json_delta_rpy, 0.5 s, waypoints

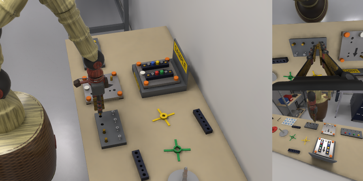R 412 82 99, 1 0 -100, 0 100 0, 9. Base. Camera 308 -1055 1298, 17 70 -69, 97 -23 0

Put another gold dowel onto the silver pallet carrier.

{"arm": {"position": {"x": -12.4, "y": 206.5, "z": 6.5}, "rotation": {"roll": 0.2, "pitch": 0.3, "yaw": 0.1}, "grip": 0.00}, "base": {"forward": 0.0, "left": -0.1, "turn_left": 0.0}}
